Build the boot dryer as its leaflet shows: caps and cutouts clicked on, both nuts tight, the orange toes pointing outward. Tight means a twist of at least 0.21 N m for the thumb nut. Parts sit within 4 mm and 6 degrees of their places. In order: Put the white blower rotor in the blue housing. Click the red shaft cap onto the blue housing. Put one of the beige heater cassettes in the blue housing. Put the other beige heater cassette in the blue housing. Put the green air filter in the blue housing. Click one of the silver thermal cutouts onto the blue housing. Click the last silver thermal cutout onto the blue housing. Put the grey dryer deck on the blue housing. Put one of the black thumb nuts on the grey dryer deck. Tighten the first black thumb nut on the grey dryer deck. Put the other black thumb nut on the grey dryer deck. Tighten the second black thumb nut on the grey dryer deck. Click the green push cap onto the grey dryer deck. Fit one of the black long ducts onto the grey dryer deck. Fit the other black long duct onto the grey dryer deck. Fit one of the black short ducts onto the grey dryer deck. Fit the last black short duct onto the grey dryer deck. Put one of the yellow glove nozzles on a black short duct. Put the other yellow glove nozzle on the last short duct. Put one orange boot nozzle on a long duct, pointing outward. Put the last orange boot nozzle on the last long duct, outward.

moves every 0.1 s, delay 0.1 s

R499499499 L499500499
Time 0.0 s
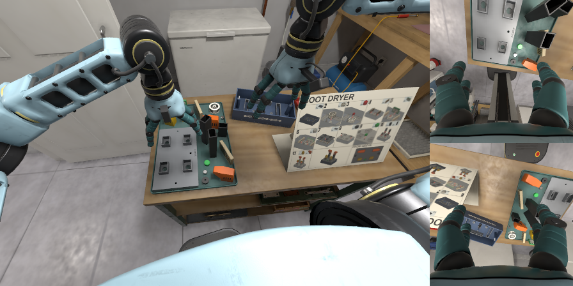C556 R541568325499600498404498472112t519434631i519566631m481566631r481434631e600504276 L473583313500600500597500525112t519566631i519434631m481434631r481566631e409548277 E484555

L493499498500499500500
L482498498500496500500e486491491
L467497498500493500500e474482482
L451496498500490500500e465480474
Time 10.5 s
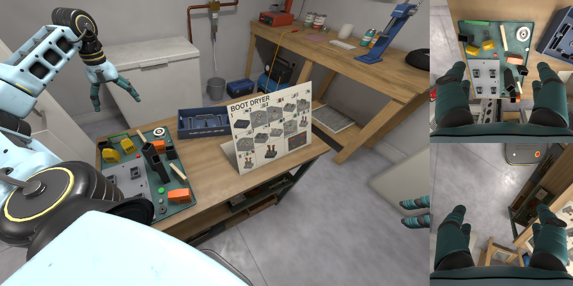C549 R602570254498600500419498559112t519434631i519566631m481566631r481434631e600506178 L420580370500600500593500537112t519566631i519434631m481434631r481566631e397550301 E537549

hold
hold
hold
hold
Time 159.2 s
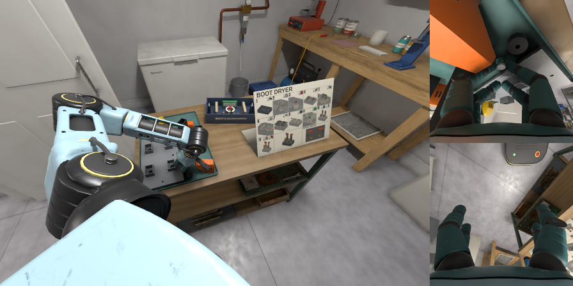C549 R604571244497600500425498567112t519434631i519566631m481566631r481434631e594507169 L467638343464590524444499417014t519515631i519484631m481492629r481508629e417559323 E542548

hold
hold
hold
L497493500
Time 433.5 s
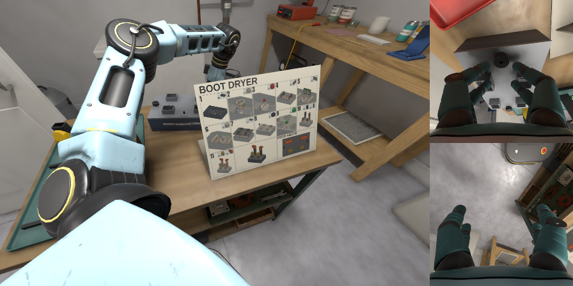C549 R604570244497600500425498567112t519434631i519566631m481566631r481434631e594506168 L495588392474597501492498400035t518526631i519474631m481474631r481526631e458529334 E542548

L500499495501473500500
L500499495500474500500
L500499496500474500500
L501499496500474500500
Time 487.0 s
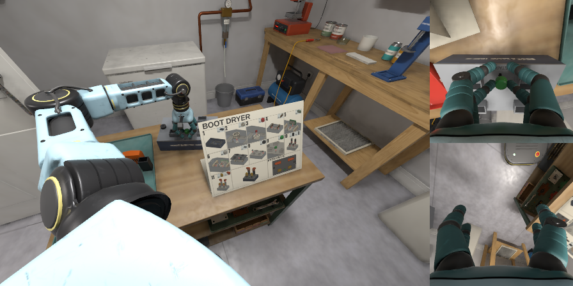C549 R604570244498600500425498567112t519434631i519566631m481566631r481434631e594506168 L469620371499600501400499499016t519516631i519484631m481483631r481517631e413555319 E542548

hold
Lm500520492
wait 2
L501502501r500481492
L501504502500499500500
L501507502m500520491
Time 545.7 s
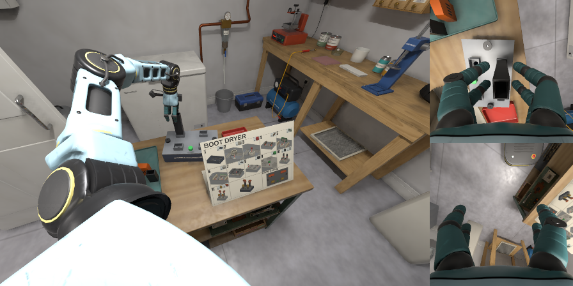C549 R604570244497600500425498567112t519434631i519566631m481566631r481434631e594506168 L449621401487599499498501600037t519527631i519473631m481473631r481527631e434541332 E542548

L500477499
L499473496500499500500
L494474487500495499500
L488477476500490498500
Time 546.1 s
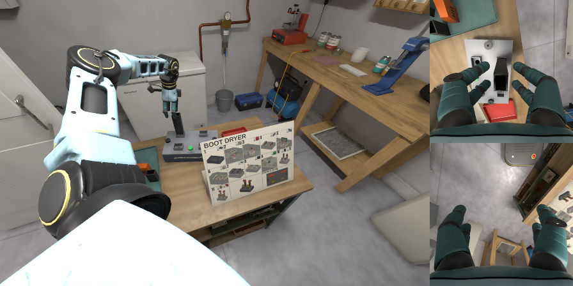C549 R604570244497600500425498567112t519434631i519566631m481566631r481434631e594506168 L449614401487599499497501600037t519527631i519473631m481473631r481527631e433539331 E542548

L483486465501486497500
L482495458501484496500
L484503453501483496500e450591463
L485508450501481495500e465608459
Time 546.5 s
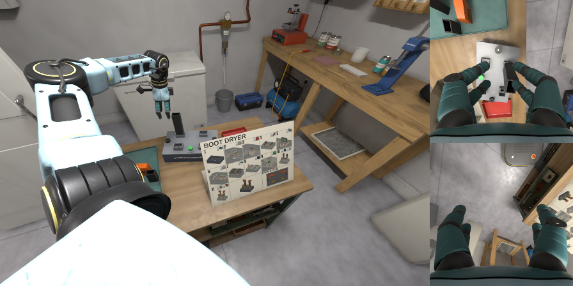C549 R604570244497600500425498567112t519434631i519566631m481566631r481434631e594506168 L442609392491600499482499598037t519527631i519473631m481473631r481527631e419542324 E542548

L479509446501478496500e475592453
L470507442502474497500e475563446
L467506440501474497500e474538442
L467505439501474497500e473522440
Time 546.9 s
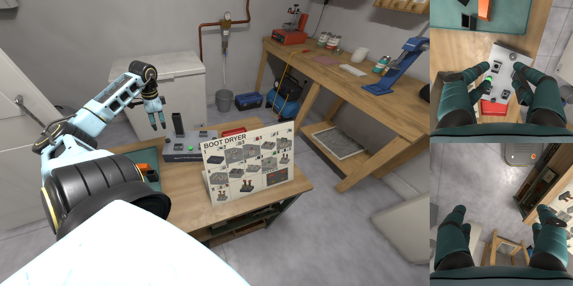C549 R604571244497600500425498567112t519434631i519566631m481566631r481434631e594506168 L438612376497600500462499592037t519527631i519473631m481473631r481527631e409573310 E542548

L468506440501475497500e478518439
L469508442501476497500e484520437
L469512444501477497500
L469517447501478497500
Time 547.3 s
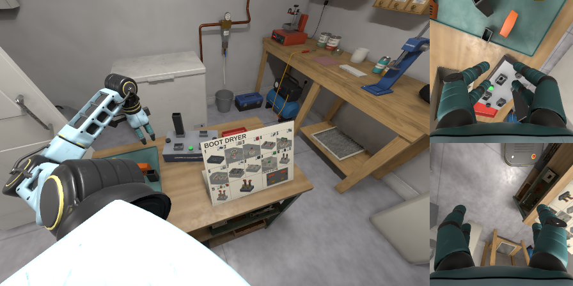C549 R604570244497600500425498567112t519434631i519566631m481566631r481434631e595506169 L429615358501600502439499579037t519527631i519473631m481473631r481527631e402581291 E542548

L468521448501478498500
L467524448501479498500
L466525447502479499500
L467525447502479499500e519515433
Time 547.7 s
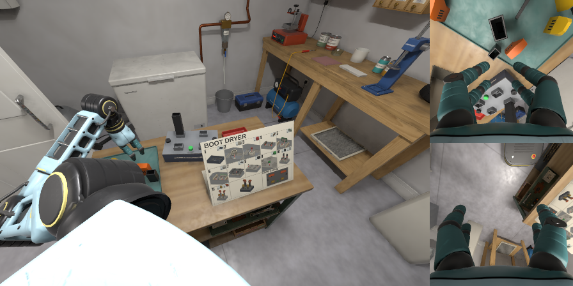C549 R604571244497600500425498567112t519434631i519566631m481566631r481434631e594506169 L419621343504600505422500563037t519527631i519473631m481473631r481527631e402588270 E542548

L471523451502481499500e523514441
L477519460501484499500
L484513472501489499500
L491507484
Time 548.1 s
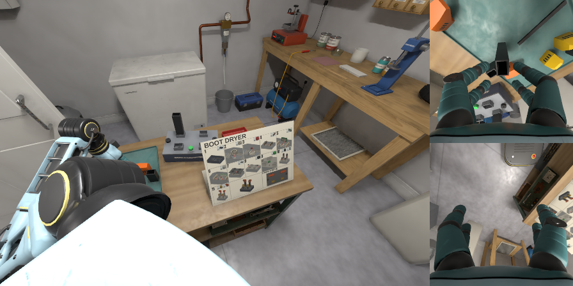C548 R604570244497600500425498567112t519434631i519566631m481566631r481434631e595506169 L410628329504600508411500546037t519527631i519473631m481473631r481527631e408592251 E542548

hold
hold
hold
hold
L500500499
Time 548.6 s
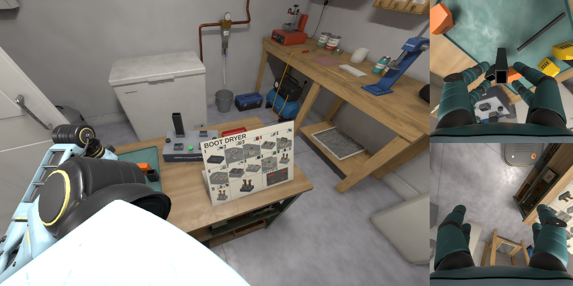C549 R604570244497600500425498567112t519434631i519566631m481566631r481434631e594506169 L408629326504600509410500543037t519527631i519473631m481473631r481527631e410593247 E542548

hold
L500503500
L500510501500499500500
L500516501
L501520501
L501520500
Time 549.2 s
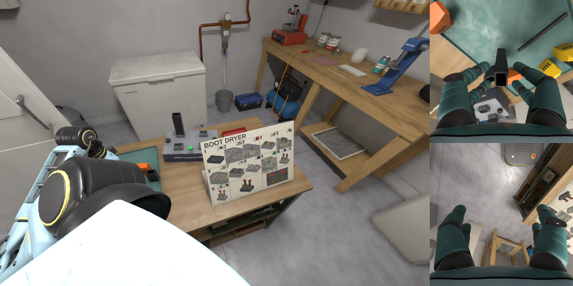C549 R604570244497600500425498567112t519434631i519566631m481566631r481434631e594506169 L408633326504600509409500542037t519527631i519473631m481473631r481527631e410593247 E542548

L501516500
L501511499
hold
hold
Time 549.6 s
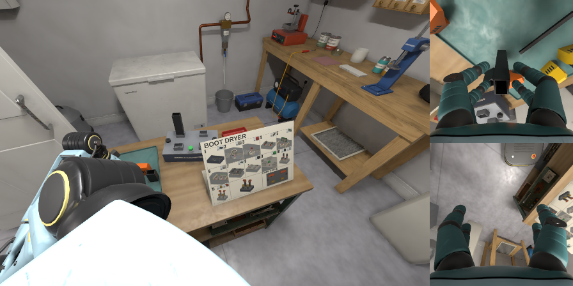C549 R604570244497600500425498567112t519434631i519566631m481566631r481434631e594506169 L409638326504600509409500542037t519527631i519473631m481473631r481527631e412594246 E542548

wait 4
L499500501
hold
hold
L500500500
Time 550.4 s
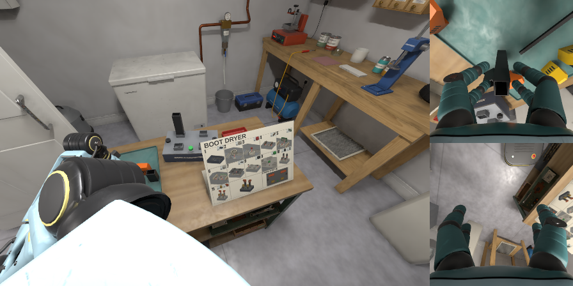C549 R604570244497600500425498567112t519434631i519566631m481566631r481434631e594506169 L408638327504600509409500542037t519527631i519473631m481473631r481527631e412595246 E542548

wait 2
Lt500499500i500502500m500503499r500497499
L499500500t500495499i500507499m500508498r500492498
Lt500499500i500501500m500502500r500498500
Lt500495499i500507499m500507499r500493499
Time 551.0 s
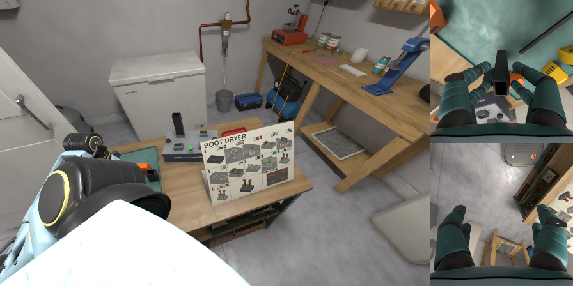C549 R604570244497600500425498567112t519434631i519566631m481566631r481434631e594506169 L408638327504600509409500542032t519524630i519476630m481477630r481523630e412595246 E542548

Lt500500501i500501500m500501500r500499500
Lt500496500i500507499m500506499r500494499
Lt500497501i500503501m500498501r500502501
Lt500496500
Lt500501500i500499500m500500501r500499500
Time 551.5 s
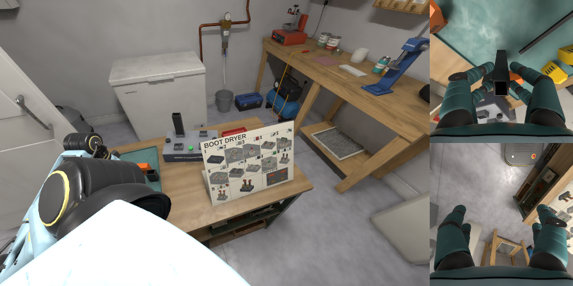C549 R604570244497600500425498567112t519434631i519566631m481566631r481434631e594506169 L408638327504600509409500542022t519520631i519482631m481478631r481522631e412595246 E542548

Lt500496498i500506498m500509498r500491498
Lt500492498i500512496m500515496r500485496
Lt500501501i500499501m500501500r500500501
Lt500500501i500501500m500505498r500496499
Lt500498499i500504499m500511497r500490497
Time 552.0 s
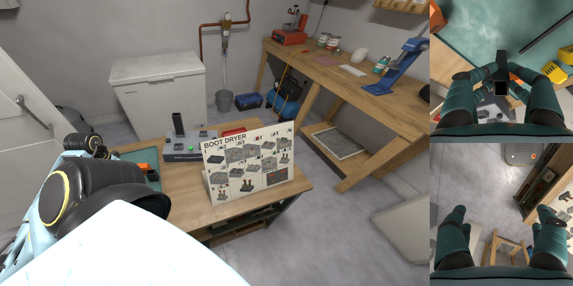C549 R604570244497600500425498567112t519434631i519566631m481566631r481434631e594506169 L408638327504600509409500542011t519515630i519488629m481480631r481520631e412595246 E542548

Lt500493497i500510496m500515495r500486495
hold
Lt500497499i500505498m500513495
Lt500506503i500489504m500502500r500498500
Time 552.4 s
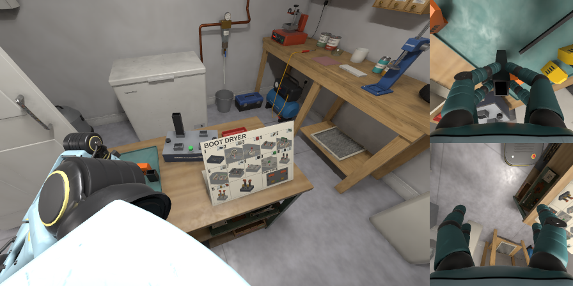C549 R604570244497600500425498567112t519434631i519566631m481566631r481434631e594506169 L408638327504600509409500542003t519512628i519493627m481481631r481520631e412595246 E542548

Lr500497500
hold
Lt500502501i500495502m500504500r500495500
Lm500505500
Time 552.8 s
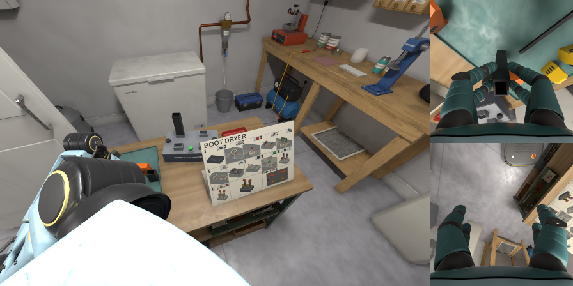C549 R604570244497600500425498567112t519434631i519566631m481566631r481434631e594506169 L408638327504600509409500542017t519517631i519484630m481479631r481520631e411595246 E542548

Lm500506500r500495500
Lm500507499r500494499
hold
Lm500507498
Lm500508498r500493498
hold
L500499500m500509498r500492498
L500497499m500509497r500492497
L499492499m500510497r500491497
L499485499
L499476499
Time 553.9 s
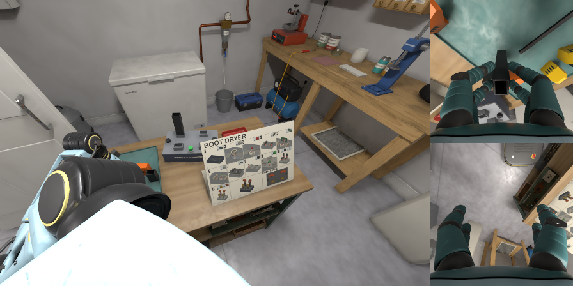C549 R604570244497600500425498567112t519434631i519566631m481566631r481434631e594506169 L408637327504600509409500542019t519518631i519482631m481480632r481520632e411594246 E542548

L501466499m500511496r500490497
L501457500r500490496
L502453501r500489496
L506456506499502500500m500512496
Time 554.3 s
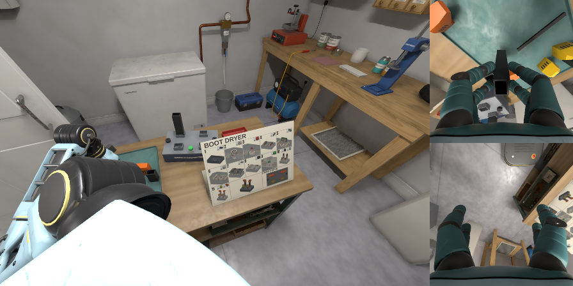C549 R604570244497600500425498567112t519434631i519566631m481566631r481434631e594506169 L408628327504600509409500542019t519518631i519482631m481481632r481520632e409593247 E542548

L514465514499506500500r500488496
L523475522499510500500m500512495
L530483529500512500500r500487496
L534487532500513500500m500513495
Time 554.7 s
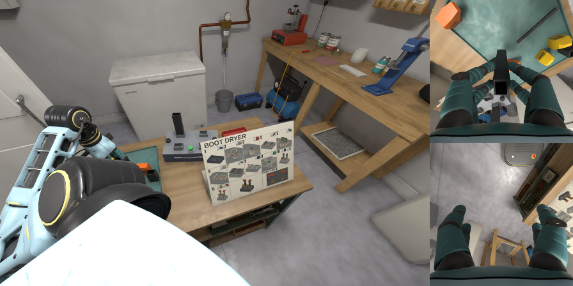C549 R604570244497600500425498567112t519434631i519566631m481566631r481434631e595506169 L411617329504600508410500545019t519518631i519482631m481481632r481520632e405590255 E542548

L536488533500514500500r500486495
L537489533500514500500e488484544
L537490533500515500500m500514495e489480544
L536492534501515500500r500485495e492479545
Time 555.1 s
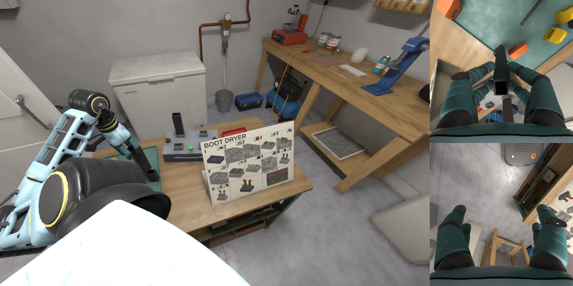C549 R604570244498600500425498567112t519434631i519566631m481566631r481434631e594506169 L423612340504600507419500558019t519518631i519482631m481481631r481520632e402588268 E542548

L534494535501515499500
L533495537501514499500m500515495
L531497538501514499500r500484495
L531497539501514500500r500484494
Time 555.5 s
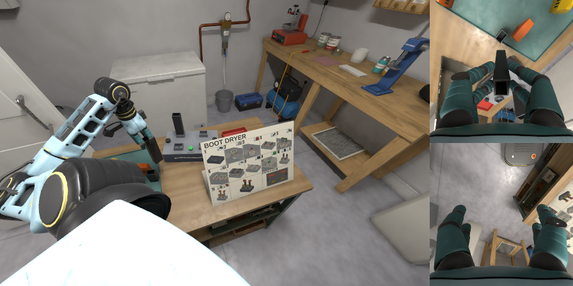C549 R604571244498600500425498567112t519434631i519566631m481566631r481434631e595506169 L434611351505600506429500571019t519518631i519482631m481481631r481520631e400582283 E542548

L531497540501514500500r500483494
L532496540501514500500m500516495
L532496539501514499500r500483494
L532496539501514499500
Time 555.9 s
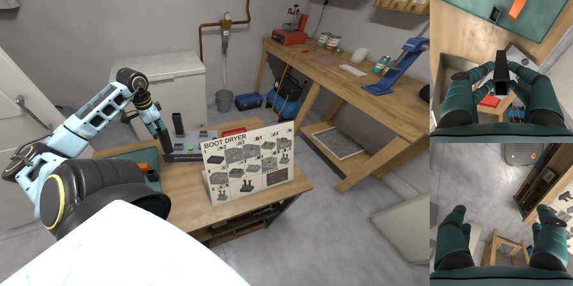C549 R604571244498600500425498567112t519434631i519566631m481566631r481434631e594506169 L444610364506600504441500581019t519518631i519482631m481481631r481519631e402575298 E542548

L532497538501514499500m500517494r500482494
L531498539502515499500r500482493
L531499539502516499500m500518494
L531500538502517499500r500481493
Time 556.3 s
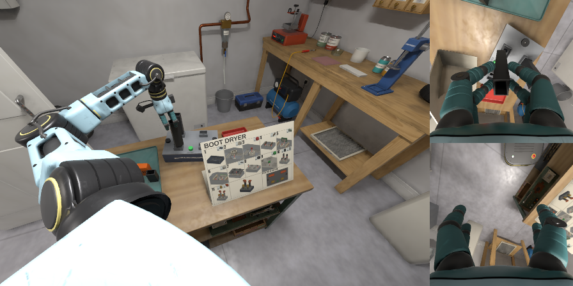C549 R604571244498600500425498567112t519434631i519566631m481566631r481434631e594506169 L454610376507600503454501589019t519518631i519482631m481480632r481519631e407565311 E542548

L532500537502519499500m500518493
L533500535502521499500m500519493
L535500534502522499500
L536502533502521499500r500481493
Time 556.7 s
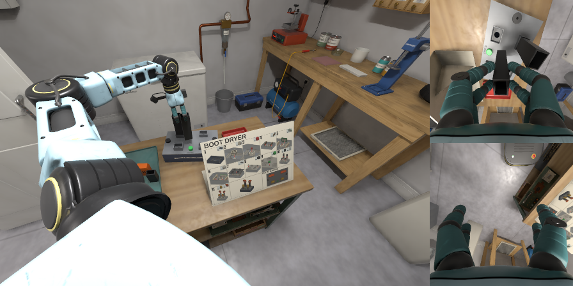C549 R604571244498600500425498567112t519434631i519566631m481566631r481434631e594506168 L464610388508600501473501596019t519518631i519482631m481480632r481519631e417548323 E542548

R500500498 L538504533502519498500m500520493e561475528
L535506530502515498500m500520492r500480492e559484523
L529506524502510499500e551491517
L520505516m500521492e537496511
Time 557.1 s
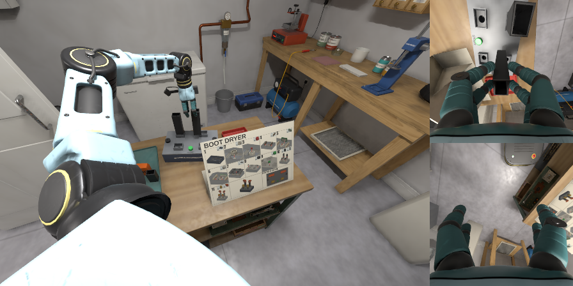C549 R604570244498600500425498567112t519434631i519566631m481566631r481434631e594506168 L475611398509600500494501600019t519518631i519482631m481481632r481519631e435538332 E542548

L511503508r500479492e521498506
L505501503501501499500
Lm500522491
L500499499
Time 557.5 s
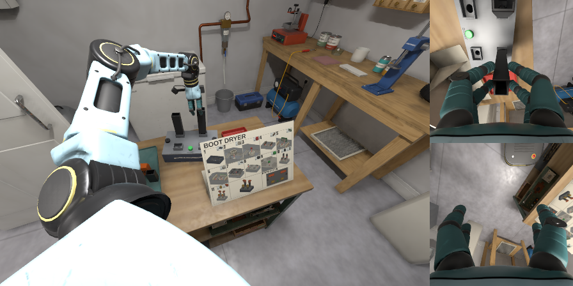C549 R604571244498600500425498567112t519434631i519566631m481566631r481434631e594506168 L480613402509600500498500600019t519518631i519482631m481481632r481519631e443537334 E542548

Lr500478491
hold
Lm500523490
hold
Lr500477491
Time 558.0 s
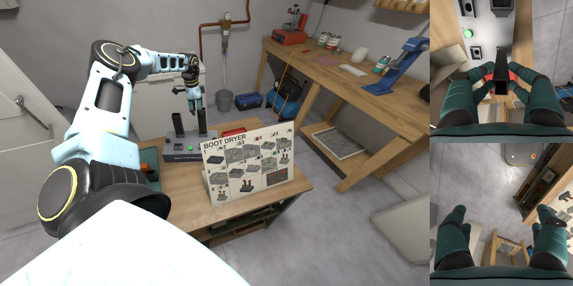C549 R604571244497600500425498567112t519434631i519566631m481566631r481434631e594506168 L480613402509600501498500600019t519518631i519482631m481481632r481519631e444538335 E542548

Lm500523490
L499498498m500524490
hold
Lm500524489r500476490
L499498498
Lm500525489
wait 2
L501500498r500475489
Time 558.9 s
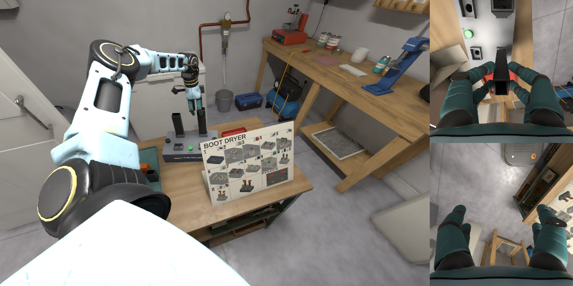C549 R604571244497600500425498567112t519434631i519566631m481566631r481434631e594506168 L480613402509600501498500600019t519518631i519482631m481481631r481519631e443537334 E542548

L502502498501500501500
L502503498m500526489
L501504499m500526488r500474489
L500503499
L500503498r500474488
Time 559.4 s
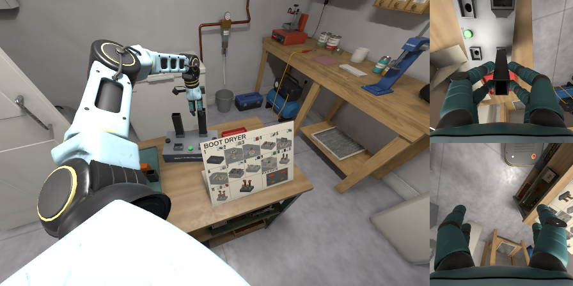C549 R604571244497600500425498567112t519434631i519566631m481566631r481434631e594506168 L480614402509600501498499600019t519518631i519482631m481481631r481519631e444537335 E542548

L500503498
L499503498m500527488r500473488
L499503499e506499501
L499503499e507498501
